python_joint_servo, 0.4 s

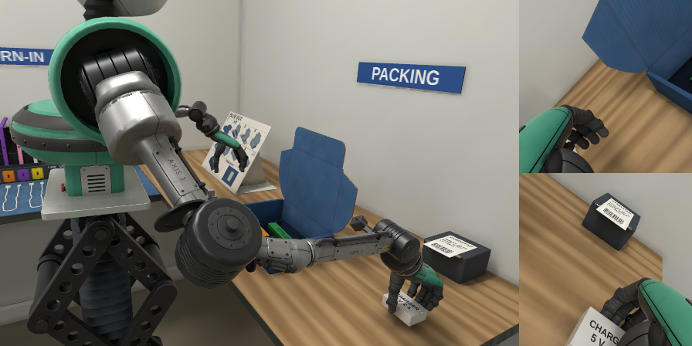R joints 19 48 -22 77 59 -44 -3, 536 -380 42, 2 11 -99, 99 11 3, 44, tips 16 14 125, 21 73 125, 4 72 125, -13 71 122, -27 71 109. L joints -16 60 4 127 45 -61 23, 399 300 152, 0 0 -100, -98 18 0, 73, tips 15 -3 125, 21 -91 125, 4 -91 126, -12 -91 122, -27 -93 108. Torso joints 371. Base. Camera -38 -843 524, 42 86 -30, 90 -42 4
right.servo_j([0.331, 0.835, -0.379, 1.352, 1.024, -0.775, -0.056])
right.gripper.move(0.044)
right.move_thumb(0.016, 0.014, 0.125)
right.move_index(0.021, 0.073, 0.125)
right.move_middle(0.004, 0.072, 0.125)
right.move_ring(-0.013, 0.071, 0.122)
right.move_little(-0.027, 0.071, 0.109)
left.servo_j([-0.282, 1.049, 0.075, 2.225, 0.781, -1.066, 0.396])
left.gripper.move(0.073)
left.move_thumb(0.015, -0.003, 0.125)
left.move_index(0.021, -0.091, 0.125)
left.move_middle(0.004, -0.091, 0.126)
left.move_ring(-0.012, -0.091, 0.122)
left.move_little(-0.027, -0.093, 0.108)
torso.move(0.371)
base.move(0.000, 0.000, 0.000)

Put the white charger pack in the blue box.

right.servo_j([0.228, 0.889, -0.351, 1.724, 0.806, -0.914, 0.323])
right.gripper.move(0.028)
right.move_thumb(0.015, 0.037, 0.121)
right.move_index(0.021, 0.062, 0.123)
right.move_middle(0.005, 0.066, 0.124)
right.move_ring(-0.012, 0.067, 0.121)
right.move_little(-0.028, 0.069, 0.109)
left.servo_j([-0.280, 1.049, 0.074, 2.224, 0.780, -1.066, 0.396])
left.move_thumb(0.015, -0.004, 0.125)
left.move_ring(-0.012, -0.092, 0.122)
